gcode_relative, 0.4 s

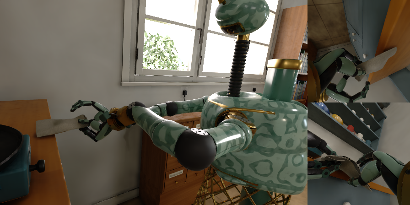R 578 169 884, 62 69 -37, 49 3 87, 50, tips 12 8 105, 18 70 106, 3 71 105. L 534 217 880, 98 -12 13, -12 13 98, 0, tips 12 -28 106, 20 -41 105, 2 -40 107. Camera 217 682 1088, 19 -96 -22, -98 -21 7

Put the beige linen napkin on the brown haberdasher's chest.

T1 G91 G1 X6.4 Y7.2 Z-2.9 A-0.1 B0.1 C0.1 S50.1
